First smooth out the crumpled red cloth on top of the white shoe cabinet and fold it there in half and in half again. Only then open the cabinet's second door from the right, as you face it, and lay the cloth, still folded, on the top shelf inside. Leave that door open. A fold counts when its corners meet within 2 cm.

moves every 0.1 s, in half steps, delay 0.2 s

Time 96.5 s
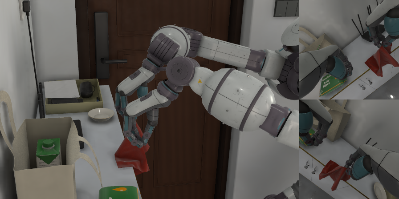C522 R487645576500600500405500468000t523554650i535567655m506563652e541611696 L495645531500600500600500505000t520449653i530435655m506437654e619624484

hold
hold
R500496500 L501502498504498501500t501500500i500499500m500498500
R500490500500502500500 L504502498509496502500t501510501i500489502m500490501
R500480500 L507500498514492501500t501522501i501480501m499475503
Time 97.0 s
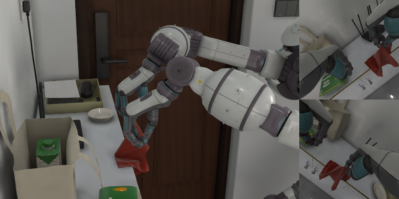C522 R487645576500600500405500468000t523554650i535567655m506563652e541611696 L495645531500600500600500505000t520449653i530435655m506437654e619624484

R500472500500502500500 L510500497520490503500t501524500i500478500m500482500e523508487
R497466500500504500500 L514500495528488504500m501486499e533514480
R497462500500506500500 L515500494532486504500t500507499m501494498e536520480
R497462500 L515504494534484506500t500502500e543522477
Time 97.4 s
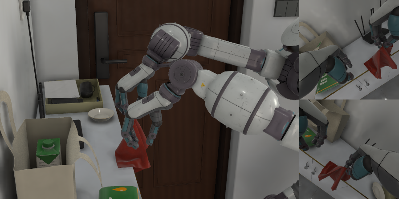C522 R487642576500600500405500469000t523554650i535568655m506563652e542609695 L496645531498599511600501510029t521467654i531418656m505417656e622626482

R499462502502504501500 L515504497534484506500i499500500
R498462503502506501500 L516504499534486506500
R499460502500506500500 L516506502534486506500t500499500
R497462500 L518506503534486509500
